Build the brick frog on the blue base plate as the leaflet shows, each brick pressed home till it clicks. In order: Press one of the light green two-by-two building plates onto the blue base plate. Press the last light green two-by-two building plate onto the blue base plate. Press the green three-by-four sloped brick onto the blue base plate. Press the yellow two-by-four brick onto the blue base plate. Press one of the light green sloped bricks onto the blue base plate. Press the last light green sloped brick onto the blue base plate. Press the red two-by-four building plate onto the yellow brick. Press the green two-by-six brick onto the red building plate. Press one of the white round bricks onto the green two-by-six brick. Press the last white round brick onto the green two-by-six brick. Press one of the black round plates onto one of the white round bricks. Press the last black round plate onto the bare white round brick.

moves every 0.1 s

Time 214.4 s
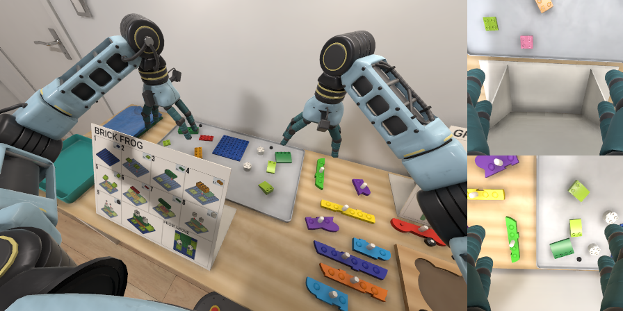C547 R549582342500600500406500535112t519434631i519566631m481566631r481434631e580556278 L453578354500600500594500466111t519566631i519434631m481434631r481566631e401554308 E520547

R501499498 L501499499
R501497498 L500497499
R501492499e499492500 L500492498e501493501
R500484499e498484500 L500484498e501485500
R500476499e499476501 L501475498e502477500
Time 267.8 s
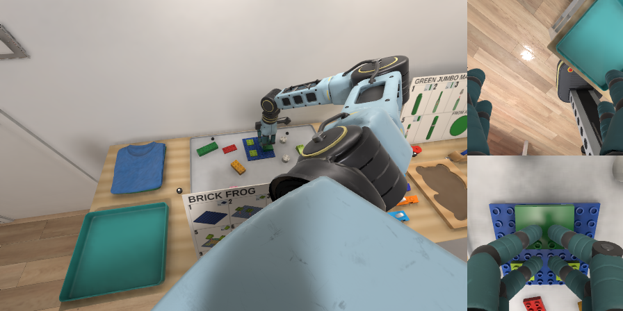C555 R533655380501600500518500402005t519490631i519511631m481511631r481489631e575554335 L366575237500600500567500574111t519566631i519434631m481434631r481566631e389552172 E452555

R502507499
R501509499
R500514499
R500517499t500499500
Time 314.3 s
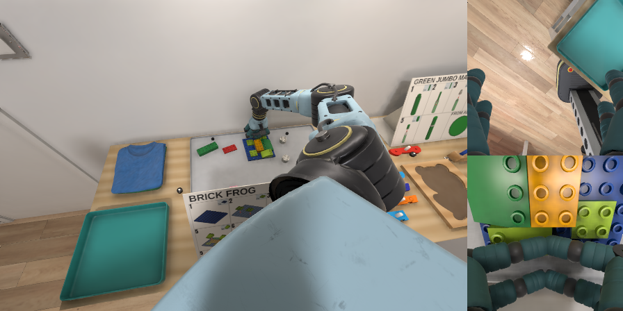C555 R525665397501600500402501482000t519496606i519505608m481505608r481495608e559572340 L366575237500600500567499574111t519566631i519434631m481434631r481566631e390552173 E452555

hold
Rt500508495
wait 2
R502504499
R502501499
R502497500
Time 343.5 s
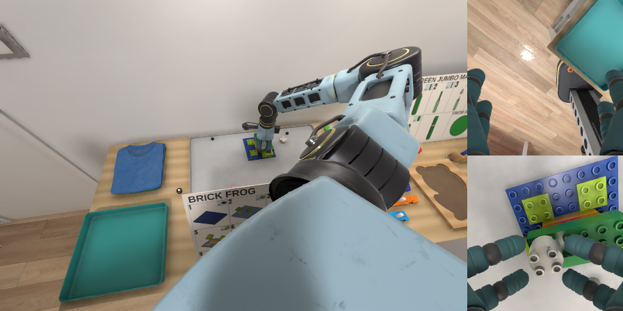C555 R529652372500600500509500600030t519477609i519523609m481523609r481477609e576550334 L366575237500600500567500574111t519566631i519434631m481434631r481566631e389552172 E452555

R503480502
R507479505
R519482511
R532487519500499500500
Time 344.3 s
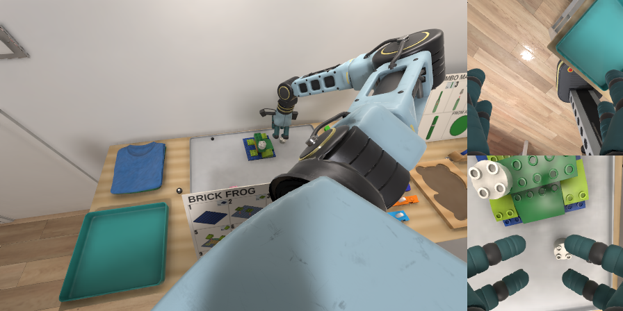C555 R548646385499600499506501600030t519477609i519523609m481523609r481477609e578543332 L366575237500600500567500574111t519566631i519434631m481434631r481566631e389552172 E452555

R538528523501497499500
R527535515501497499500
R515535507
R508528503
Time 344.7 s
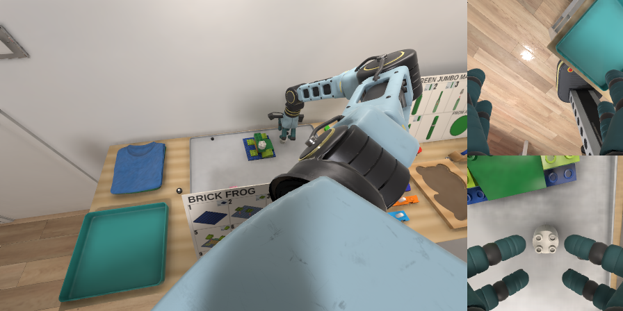C555 R556657390500600499503501600030t519477609i519523609m481523609r481477609e576551333 L366575237500600500567500574111t519566631i519434631m481434631r481566631e389552172 E452555

R503517500
R501508499
hold
hold
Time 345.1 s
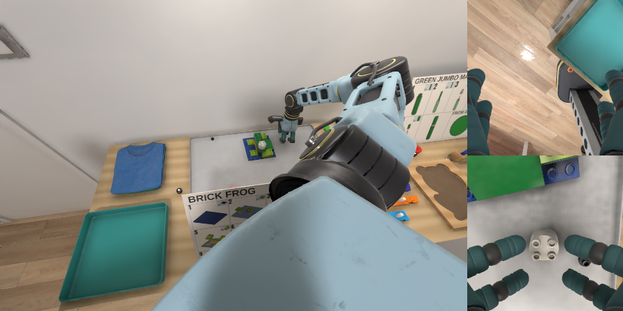C555 R557660390500600500503500600030t519477609i519523609m481523609r481477609e576555334 L366575237500600500567500574111t519566631i519434631m481434631r481566631e389552172 E452555

hold
R501505499
R501511499500501500500
R502515499
R501516499
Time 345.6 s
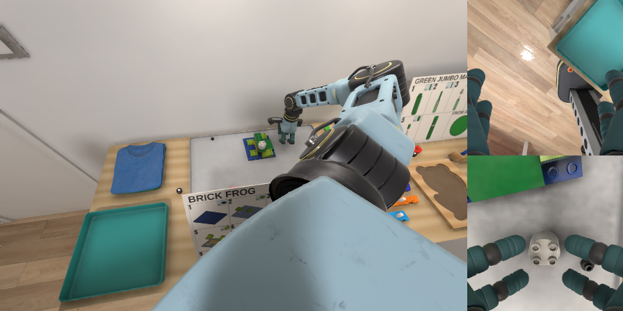C555 R557663390500600500503500600030t519477609i519523609m481523609r481477609e575557334 L366575237500600500567500574111t519566631i519434631m481434631r481566631e389552172 E452555

R501514499
R501511499
R501507499
hold
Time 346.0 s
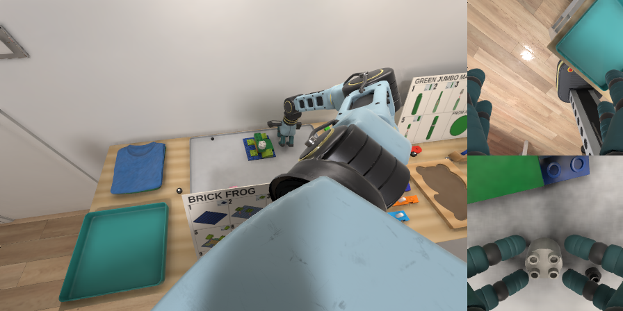C555 R558667390500600500504500600030t519477609i519523609m481523609r481477609e574561334 L366575237500600500567500574111t519566631i519434631m481434631r481566631e389552172 E452555

hold
hold
Rt500505500i500495500m500495500r500505500
hold
Rt500505500i500495500m500495500r500505500
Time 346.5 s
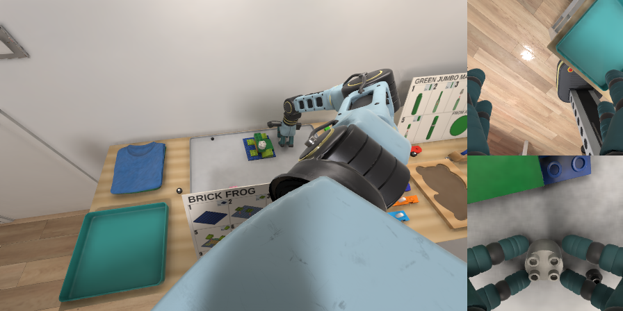C555 R558667390500600500504500600024t519481609i519520609m481520609r481480609e574561334 L366575237500600500567500574111t519566631i519434631m481434631r481566631e389552172 E452555

Rt500505500i500495500m500495500r500505500
Rt500505500i500495500m500495500r500505500
Rt500505500i500495500m500495500r500505500
Rt500505500i500495500m500495500r500505500
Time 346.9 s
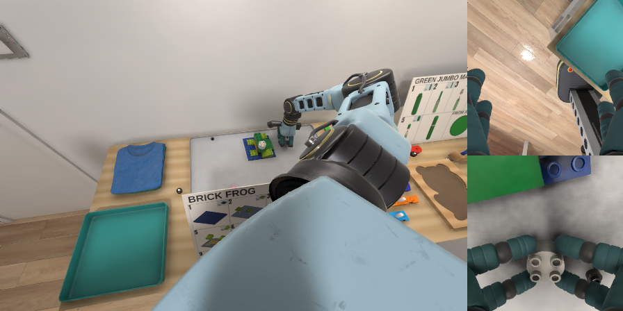C555 R558667390500600500504500600012t519486609i519515609m481515609r481486609e574561334 L366575237500600500567500574111t519566631i519434631m481434631r481566631e389552172 E452555

Rt500505500i500495500m500495500r500505500
R500496498t500501499i500499499m500499499r500501499
R500490498t500502497i500496496m500496496r500504496
R500479498t500504496i500492494m500492494r500507494
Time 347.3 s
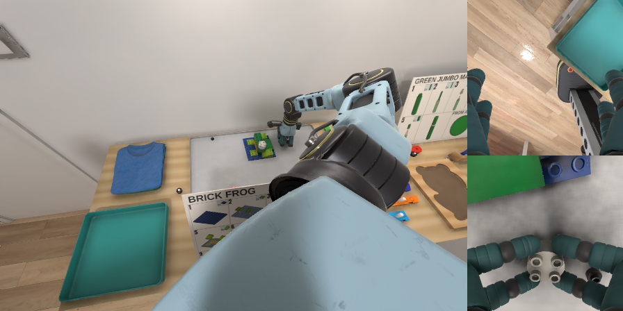C555 R558666390500600500504500600008t519489609i519512609m481513609r481488609e574560334 L366575237500600500567500574111t519566631i519434631m481434631r481566631e389552172 E452555

R499467499500499500500t500505496i500492494m500491494r500508494
R495457499500497500500i500494496m500493496r500506496
R489448498500494500500
R477451497500492500500
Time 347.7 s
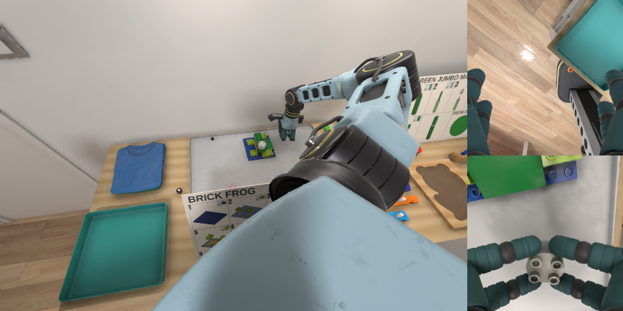C555 R556654390500600500501500600005t519490607i519511607m481511607r481489607e577550333 L366575237500600500567500574111t519566631i519434631m481434631r481566631e389552172 E452555

R460462497500490500500
R446477496499490500500
R439489497499490500500
R441499497499491501500
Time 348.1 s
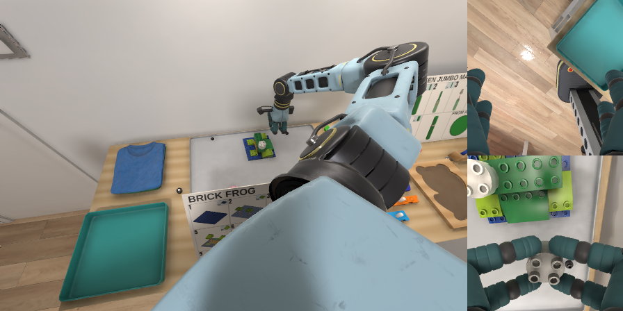C555 R541645389501600500490500599005t519490607i519511607m481511607r481489607e576549334 L366575237500600500567500574111t519566631i519434631m481434631r481566631e389552172 E452555

R448507497500493501500
R462514497
R477518497
R490516498500499500500
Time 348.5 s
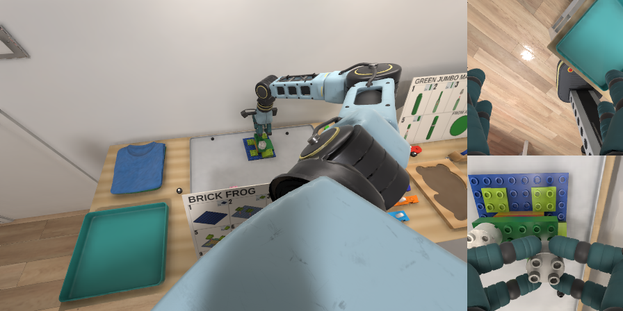C555 R527648388500600500484500599005t519490607i519511607m481511607r481489607e572559336 L366575237500600500567500574111t519566631i519434631m481434631r481566631e389552172 E452555

R497510499
R500505499
hold
hold
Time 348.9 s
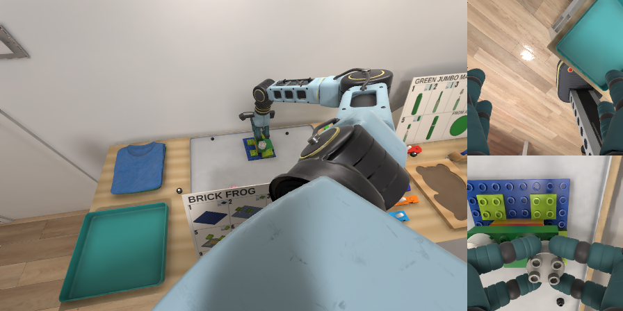C555 R526651388500600500483500599005t519490607i519511607m481511607r481489607e571561336 L366575237500600500567500574111t519566631i519434631m481434631r481566631e389552171 E452555

hold
R501498498501498500500
R501496498501496500500
R501497498500493500500
R500499498500491500500
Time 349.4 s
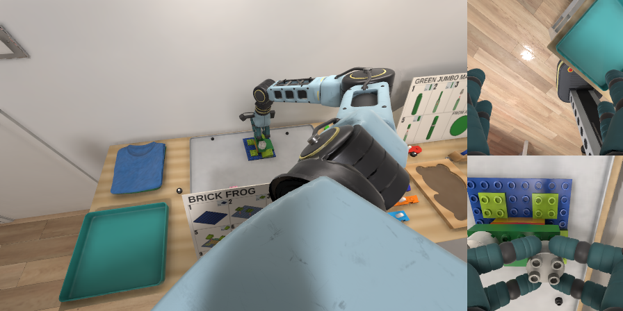C555 R526651388500600500480500598005t519490607i519511607m481511607r481489607e571560336 L366575237500600500567500574111t519566631i519434631m481434631r481566631e389552172 E452555

R500502498500490500500
R500503498500492500500
R500502499500495500500
hold
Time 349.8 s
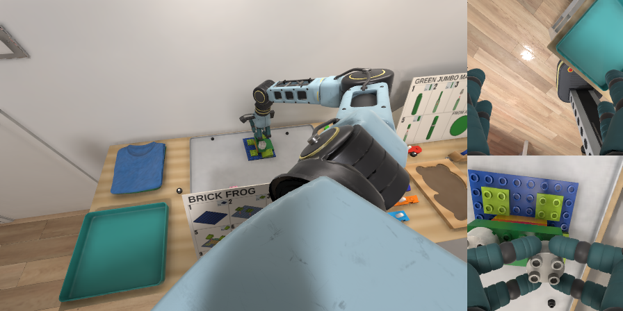C555 R526651388500600500471500596005t519490607i519511607m481511607r481489607e571561336 L366575237500600500567500574111t519566631i519434631m481434631r481566631e389552172 E452555

R500500499
hold
hold
R501502499500499501500
R501504499
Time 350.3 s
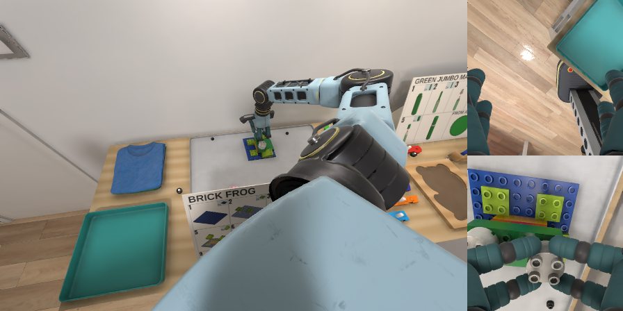C555 R526652388500600500469500595005t519490607i519511607m481511607r481489607e571561336 L366575237500600500567500574111t519566631i519434631m481434631r481566631e389552172 E452555

R501505499
R501506499
R501505499
R500504499
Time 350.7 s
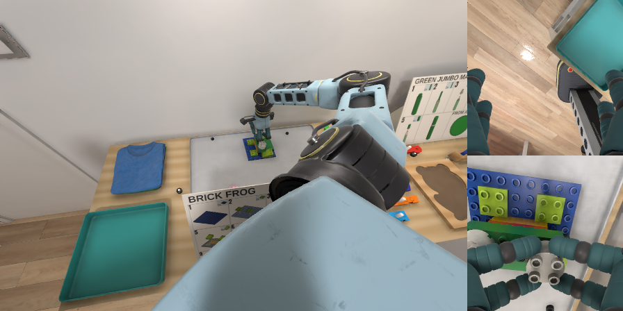C555 R526654388500600500469500595005t519490607i519511607m481511607r481489607e571562336 L366575237500600500567500574111t519566631i519434631m481434631r481566631e389552172 E452555

hold
hold
hold
R500504500
R500507500
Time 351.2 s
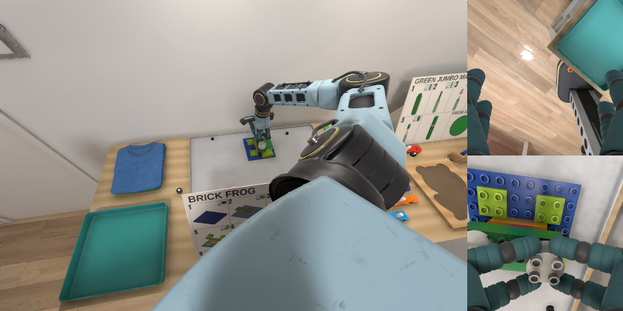C555 R526654388500600500469500595005t519490607i519511607m481511607r481489607e570563336 L366575237500600500567500574111t519566631i519434631m481434631r481566631e389552172 E452555

R500510500
R500512500t500503499m500493495
R500510500
hold
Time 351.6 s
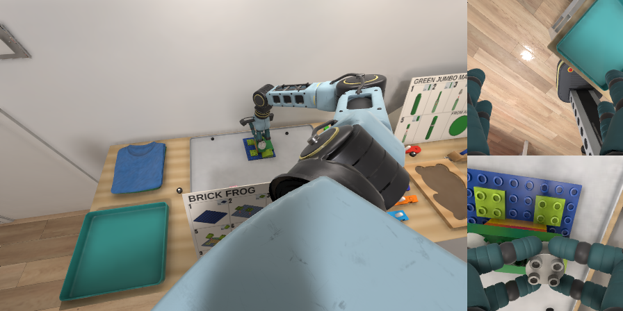C555 R526656389500600500469500595004t519490607i519510606m481510606r481489606e570564337 L366575237500600501567499574111t519566631i519434631m481434631r481566631e389552173 E452555

Rt500503498m500495497
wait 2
R501506500
R501503500
R501500500
R500499500t500502499i500496498m500496498r500505498
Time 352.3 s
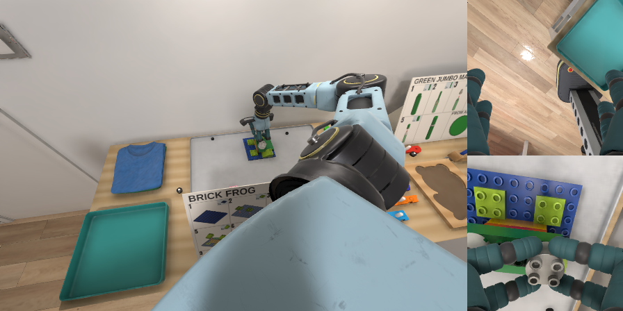C555 R526655389500600500469500595004t519490606i519510606m481510606r481489606e570564337 L366575237500600500567500574111t519566631i519434631m481434631r481566631e389552173 E452555

Rt500501499i500499499m500499499r500502499
Rt500499500i500501500m500501500r500499500
Rt500497500i500503500m500503500r500497500
Rt500495500i500505500m500505500r500495500
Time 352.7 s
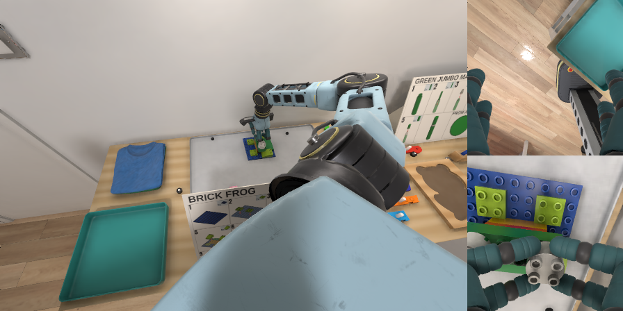C555 R526655388500600500469500595007t519489607i519512606m481512606r481488606e570563336 L366575237500600500567500574111t519566631i519434631m481434631r481566631e389552172 E452555

Rt500488501i500512501m500511501r500488501
Rt500487502i500513502m500513502r500487503
R501499499t500492502i500508502m500509502r500493502
R501498499i500502502m500503502r500498502
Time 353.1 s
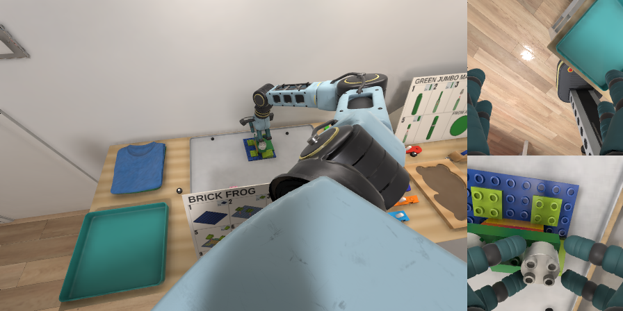C555 R526655388500600500469500595031t519477608i519524608m481523608r481476608e570563336 L366575237500600500567500574111t519566631i519434631m481434631r481566631e389552172 E452555

R501495499m500500501r500501501
R501491499
R501485499t500500501
R502481499t500501500
